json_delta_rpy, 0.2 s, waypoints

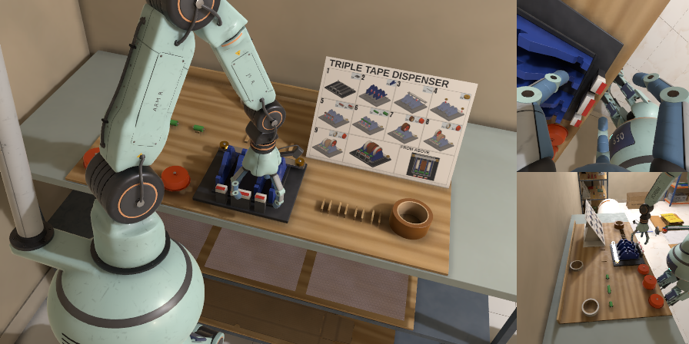R 253 -195 108, 0 0 -100, -100 -4 0, 101, tips 0 -63 147, 49 28 147, -49 28 147. Base. Camera -612 -445 1035, 69 21 -69, 32 -95 3

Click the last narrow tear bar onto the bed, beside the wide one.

{"arm": {"position": {"x": 0.6, "y": -0.8, "z": -7.0}, "rotation": {"roll": -0.2, "pitch": 0.1, "yaw": 0.0}, "grip": 0.58, "thumb": {"thumb_x": 0.0, "thumb_y": 8.0, "thumb_z": 0.0}, "index": {"index_x": -10.0, "index_y": -6.0, "index_z": 0.0}, "middle": {"middle_x": 10.0, "middle_y": -6.0, "middle_z": 0.0}}}
